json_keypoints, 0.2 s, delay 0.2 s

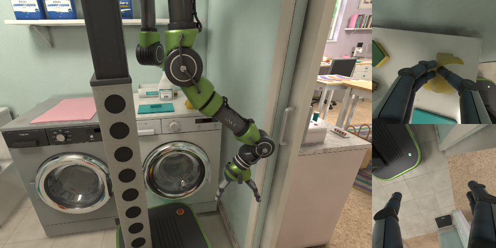R 253 -287 731, 7 -3 -100, 94 -34 8, 126, tips 0 -75 146, 12 74 147, -12 74 147. L 374 414 968, 47 12 -87, -8 -98 -18, 0, tips 0 14 145, 12 -2 146, -12 -1 146. Base. Camera -101 -761 1282, 29 87 -41, 95 -33 -2
{"right": {"points": [244.9, -283.7, 850.3, 185.0, -262.2, 725.1, 321.9, -312.0, 736.3], "thumb": [0.0, -74.9, 145.6], "index": [11.5, 73.7, 146.7], "middle": [-11.5, 73.7, 146.7]}, "left": {"points": [316.8, 399.1, 1073.0, 372.7, 404.2, 966.5, 374.3, 423.8, 970.2], "thumb": [0.0, 13.9, 145.0], "index": [11.5, -2.2, 145.7], "middle": [-11.5, -1.4, 146.0]}, "base": [0.0, 0.0, 0.000]}

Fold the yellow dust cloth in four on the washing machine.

{"right": {"index": [11.5, 73.6, 146.8], "middle": [-11.5, 73.6, 146.8]}, "left": {"points": [312.7, 398.9, 1076.0, 385.8, 400.4, 980.4, 386.7, 420.1, 983.5], "thumb": [0.0, 6.0, 142.1], "index": [11.5, 2.6, 144.0], "middle": [-11.5, 4.1, 143.6]}, "base": [0.2, -0.1, 0.000]}
